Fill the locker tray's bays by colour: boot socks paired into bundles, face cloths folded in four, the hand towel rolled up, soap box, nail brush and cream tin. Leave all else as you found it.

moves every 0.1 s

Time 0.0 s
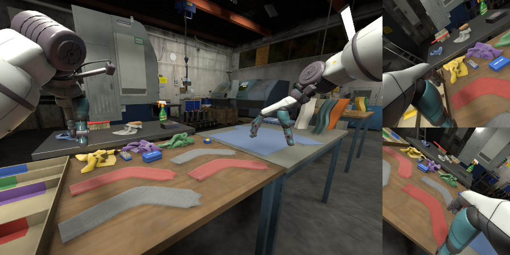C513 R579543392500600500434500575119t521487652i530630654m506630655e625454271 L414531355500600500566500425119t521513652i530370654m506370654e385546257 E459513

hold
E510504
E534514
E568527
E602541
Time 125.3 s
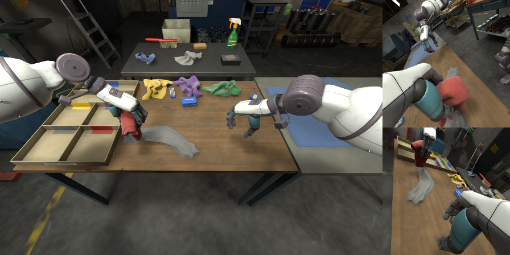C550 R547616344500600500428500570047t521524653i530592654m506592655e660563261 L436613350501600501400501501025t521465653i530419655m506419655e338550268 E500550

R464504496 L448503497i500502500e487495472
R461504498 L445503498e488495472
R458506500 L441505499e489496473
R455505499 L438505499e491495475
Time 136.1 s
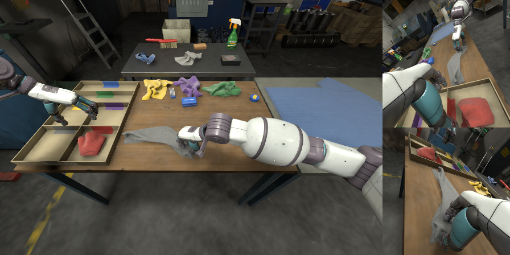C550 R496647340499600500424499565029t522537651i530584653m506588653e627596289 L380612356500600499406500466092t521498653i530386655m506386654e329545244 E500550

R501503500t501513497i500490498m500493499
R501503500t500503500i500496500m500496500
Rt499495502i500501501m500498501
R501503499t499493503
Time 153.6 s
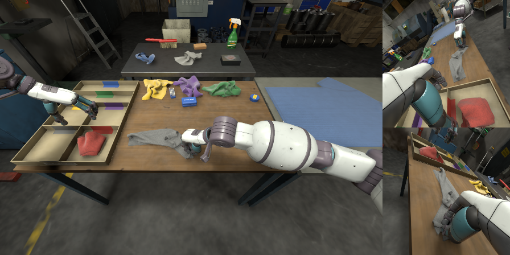C550 R500647336500600501424499565000t522553651i530570653m506568652e630595286 L380612356500600499406500466092t521498653i530386655m506386654e329544244 E500550

R500496499
R499490501
R498484503
R496482504
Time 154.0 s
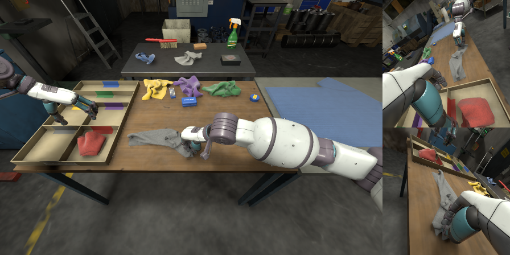C550 R499643337500600501424499565000t522553651i530570653m506568652e630594287 L380612356500600499406500466092t521498653i530386655m506386654e329544244 E500550

R495484504499500499500
R493485505497500497500
R492485506496500495500
R491486507495500494500
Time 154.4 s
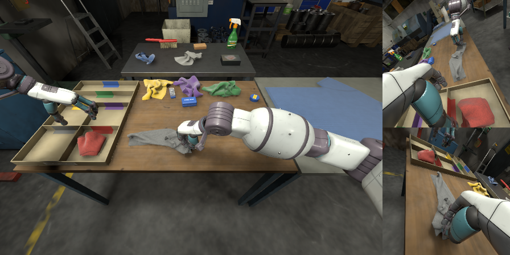C550 R497637338504600497424505564000t522553651i530570653m506568652e626592293 L380612356500600499406500466092t521498653i530386655m506386654e329544244 E500550

R490486508494500494500
R489487509494500494500
R488489510495500493500
R487493511495500493500e476490524
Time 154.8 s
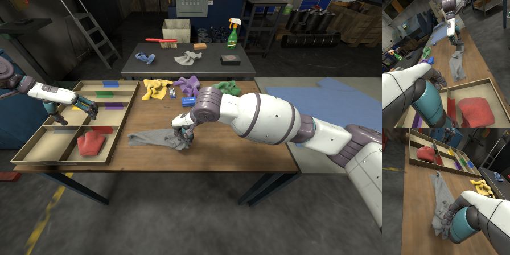C550 R493632342513599489425517564000t522553651i530570653m506568652e617588302 L380612356500600499406500466092t521498653i530386655m506386654e329544244 E500550

R487496512495500494500e476490522
R487497512495500494500
R486497512495500494500
R485498513495500494500
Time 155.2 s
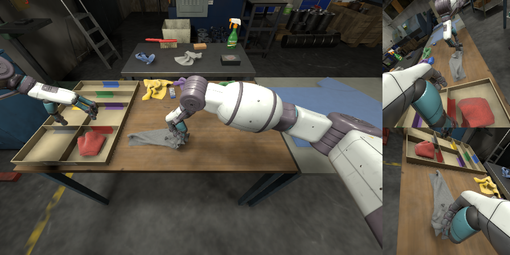C550 R488631346521596482427528562000t522553651i530570653m506568652e607585311 L380612356500600499406500466092t521498653i530386655m506386654e329544244 E500550

R484500513495500494500
R485501512495500494500
R485501511496500494500
R487504511496500494500
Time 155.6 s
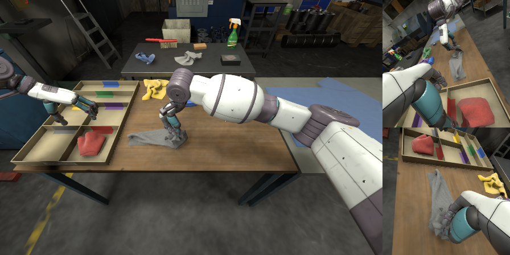C550 R482631351529592475429538560000t522553651i530570653m506568652e596583318 L380612356500600499406500466092t521498653i530386655m506386654e329544244 E500550

R487507511495500494500
R487509511495500495500
R487511510496500495500
R488511509496500495500
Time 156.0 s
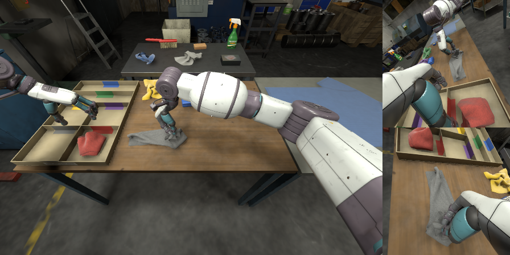C550 R477635355536588469433548557000t522553651i530570653m506568652e585582322 L380612356500600499406500466092t521498653i530386655m506386654e329544244 E500550

R489510509496500494500
R489511510496500495500
R489512509497500495500
R491511507497500496500
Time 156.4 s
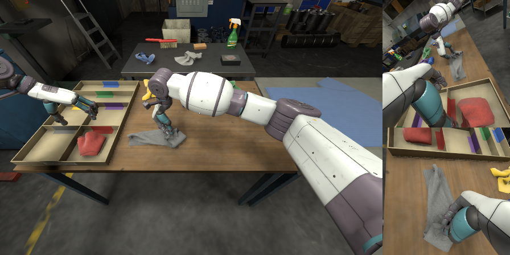C550 R473639358542583463437556554000t522553651i530570653m506567652e575582325 L380612356500600499406500466092t521498653i530386655m506386654e329544244 E500550

R494508504498500497500
R497505502
hold
hold
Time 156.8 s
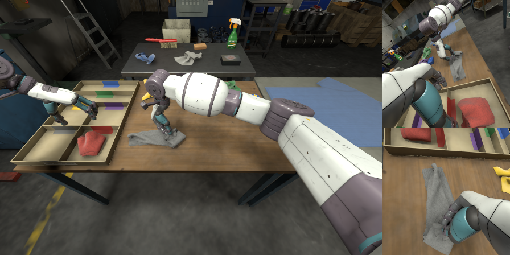C550 R472641359544582462438558553000t522553651i530570653m506567652e571583325 L380612356500600499406500466092t521498653i530386655m506386654e329544244 E500550

hold
hold
R502500499t502517493i499486495m500495498
R503500498t501507498i499493498m500499500
R505499497t499492501i499503500m500507501
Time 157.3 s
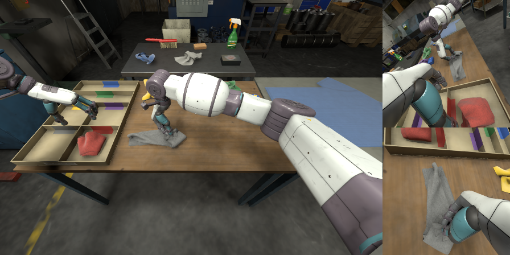C550 R473641359544582462438558553000t522552651i530570654m506567653e572583325 L380612356500600499406500466092t521498653i530386655m506386654e329544244 E500550

R504498497t499491502i500503501m500505502
R503496498t499487502i500506501m500508502
R501494499t500493502i500503501m500503501e502494502
R498492501t500494500i500505500m500505500
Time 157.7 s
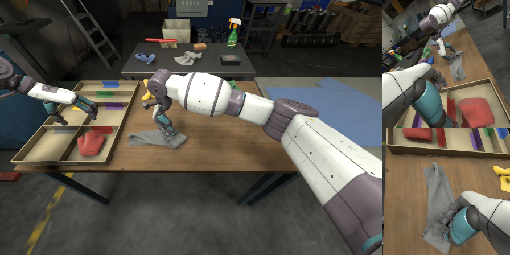C550 R474639358544582462438558553014t521541653i530575655m506575655e573582325 L380612356500600499406500466092t521498653i530386655m506386654e329544244 E500550

R495490504t500499500i500501500m500501500
R492488506t500497500i500504500m500504500
R491486507t500499500i500501500m500501500
R493487505502500502500t500496500i500504500m500504500
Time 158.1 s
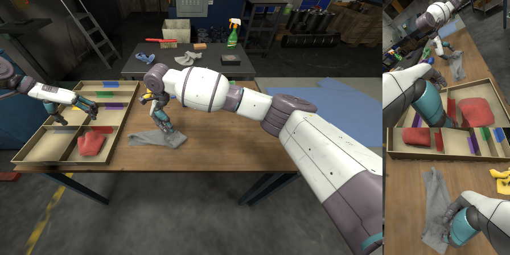C550 R471635360544582462438558553020t521538653i530578655m506579655e570579327 L380612356500600499406500466092t521498653i530386655m506386654e329544244 E500550

R496489503504500504500t500493500i500507500m500507500
R501491500507499508500t500493500i500507500m500507500
R504491498509499511500t501500500i500499500m499500500
R507492495511499513500t501499500i500501500m500501500
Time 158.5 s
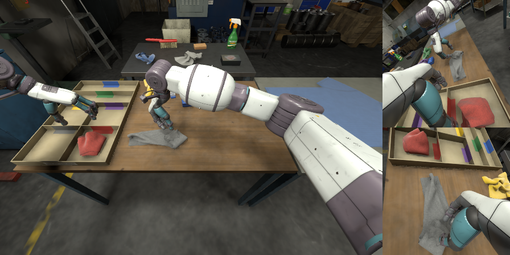C550 R470631361536589470432547557032t521532653i530584655m506585655e577580325 L380612356500600499406500466092t521498653i530386655m506386654e329544244 E500550

R508493494511499514500t500498500m500501500
R509494493511499514500t500497500i500503500
R510495493510500514500t500499500i500501500
R511496491510500514500e541512479
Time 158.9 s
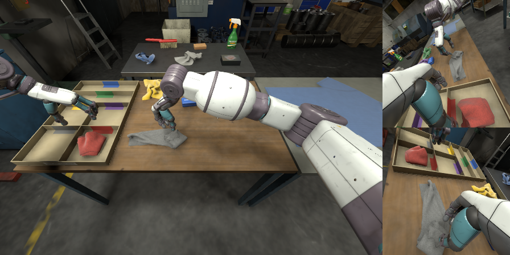C550 R473628359518597485425523562035t521530653i530586655m506586655e592584319 L380612356500600499406500466092t521498653i530386655m506386654e329544244 E500550

R513497489511499514500
R516498487511499514500
R518498485510499513500
R516499487509499511500
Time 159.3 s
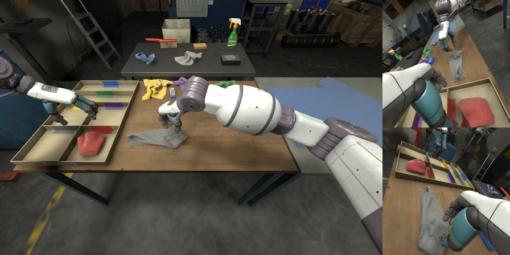C550 R478627355499600501422499562034t521531653i530586655m506586655e609590308 L380612356500600499406500466092t521498653i530386655m506386654e329544243 E500550

R511500490506499508500
R505501495503500505500
R502501499
hold
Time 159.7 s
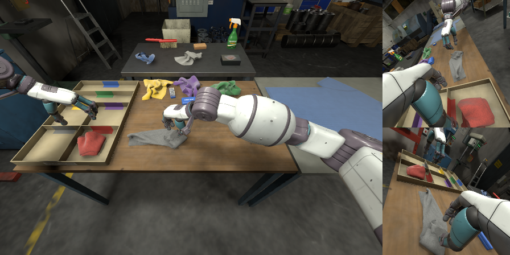C550 R481627352491599507422489562034t521531653i530586655m506586655e615592301 L380612356500600499406500466092t521498653i530386655m506386654e329544243 E500550

hold
hold
R502506498501501500500
R505512497502502501500
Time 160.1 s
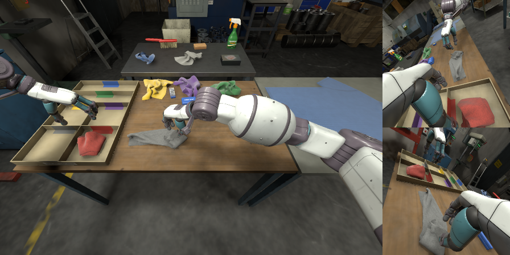C550 R481627352491599507422489562034t521531653i530586655m506586655e616593301 L380612356500600499406500466092t521498653i530386655m506386654e329544243 E500550

R508520496502503503500
R510522497503504504500
R508524497502504503500
R503522499502503502500e504511488
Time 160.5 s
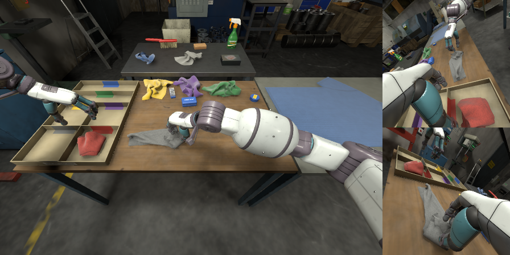C550 R484636351488599511426484565034t521531653i530586655m506586655e619599294 L380612356500600499406500466092t521498653i530386655m506386654e329544243 E500550

R500521501
R499519501
R498513501
R499508501
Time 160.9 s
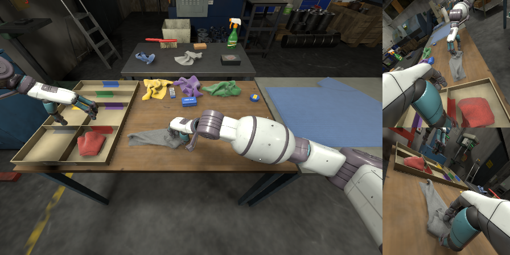C550 R484643351487598512427483566034t521531653i530586655m506586655e619602291 L380612356500600499406500466092t521498653i530386655m506386654e329544243 E500550

hold
hold
hold
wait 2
R499501500
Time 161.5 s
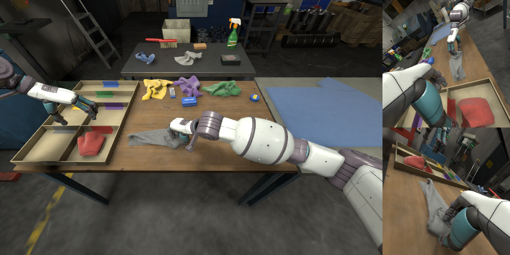C550 R484644351487598512427483566034t521531653i530586655m506586655e619602291 L380612356500600499406500466092t521498653i530386655m506386654e329544243 E500550

R499502500
R499503500
R500503500
R500503500
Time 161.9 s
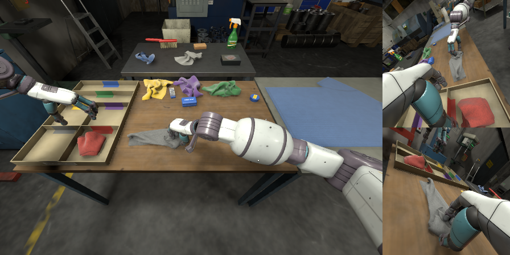C550 R483645351487598512427483566034t521531653i530585655m506586655e619603291 L380612356500600499406500466092t521498653i530386655m506386654e329544243 E500550

R500503501
R499504501
R499504501
hold
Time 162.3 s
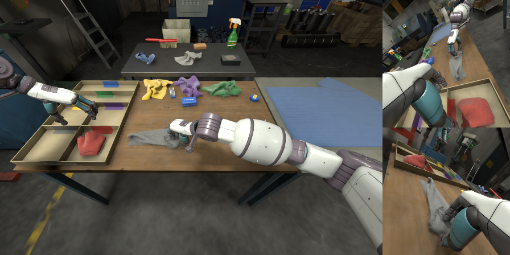C550 R483646352487598512427482566034t521531653i530585655m506585654e618603291 L380612356500600499406500466092t521498653i530386655m506386654e329544244 E500550

R500503500
Rt500503500i500497500m500497500
Rt501507499i500495499m500498500
Rt501515497i500491498m500496499
Rt502518495i500489497m500494498
Rt502521493i500486496m500492498
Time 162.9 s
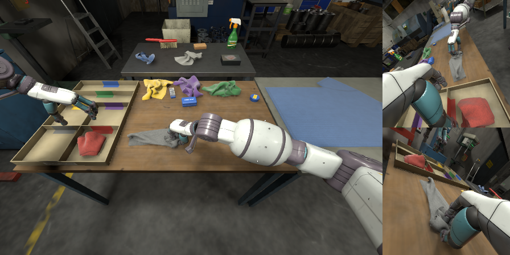C550 R483646352487598512427482566015t522544651i530577653m506581653e618604291 L380612356500600499406500466092t521498653i530386655m506386654e329544243 E500550

R500503500i500489497m500493498
Rt501509498
Rt501505499i499494499m500498500
R500503501t500503500i499495499
Rt500499501i500497500m500499501
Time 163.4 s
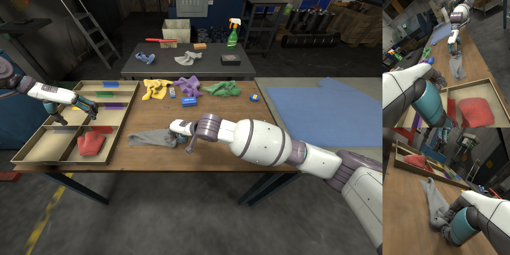C550 R483647352487598512427482566005t522549650i530574653m506576652e618604291 L380612356500600499406500466092t521498653i530386655m506386654e329544244 E500550

Rt500497501i500499500m500500501
Rt500496501
Rt500498501m500500501
R501504500t500500501i500499500
Rt501508498i500495499m500498500
Rt502517494i500489496m500494498
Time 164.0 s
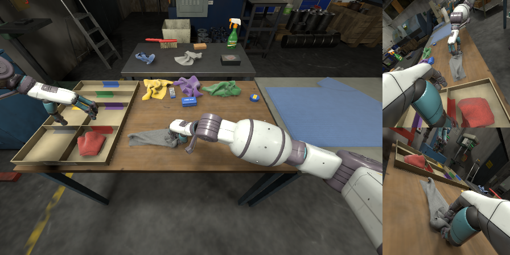C550 R483646352487598512427482566006t522548651i530573653m506575653e618604291 L380612356500600499406500466092t521498653i530386655m506386654e329544244 E500550

Rt502520492i500486495m501493497
Ri499486495m501493498
R501503500t502518493
Ri499486495
R501504500t502519493i500485495
Rm500494498
hold
Rt502520492i499484494
Rm500493498
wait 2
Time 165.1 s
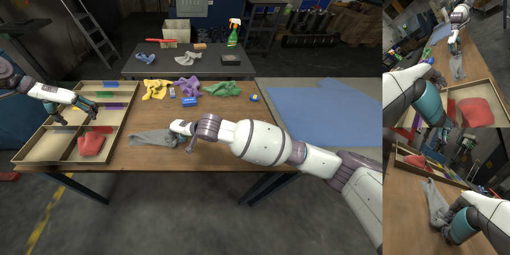C550 R483646352487598512427482566002t522549651i529572653m506571653e618604291 L380612356500600499406500466092t521498653i530386655m506386654e329544244 E500550

R500499501498499498500t503521492i500483494
R500497502496499496500
R499492503494498493500
R497488503493497491500t502522491m501494497
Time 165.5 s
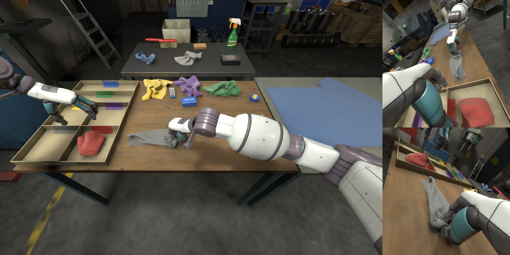C550 R483644352493600507425490565001t522549652i530572654m506570653e616601294 L380612356500600499406500466092t521498653i530386655m506386654e329544243 E500550

R495484504493496491500i499483494
R493484504493495491500
R493485506493494491500m500494498
R491485506493493490500i500483493
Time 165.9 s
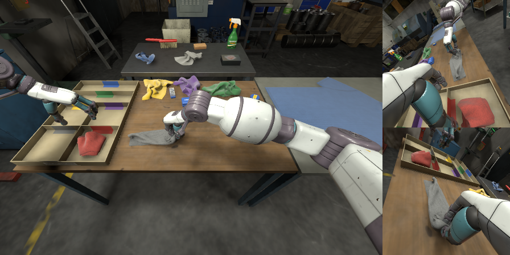C550 R481638354505600497420506560001t522549652i529571654m506569653e610594305 L380612356500600499406500466092t521498653i530386655m506386654e329544244 E500550

R489487506493492490500t503523491m500494498
R486487506493492490500i500482493
R485489505493492490500
R484490505493492489500t502524490
